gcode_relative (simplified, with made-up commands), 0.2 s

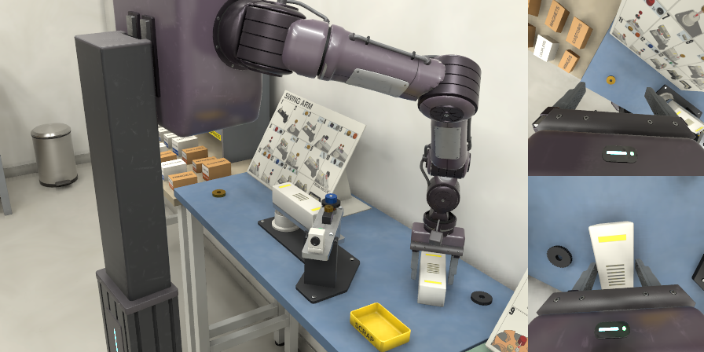R 479 -284 32, 0 1 -100, -63 78 0, 69. L 426 446 252, -1 0 -100, 40 -92 0, 110. Base. Camera -475 -977 772, 53 75 -40, 82 -58 -1

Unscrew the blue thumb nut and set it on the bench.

T1 G91 G1 X0.1 Y0.0 Z25.2 A0.0 B0.0 C0.0 S46.5
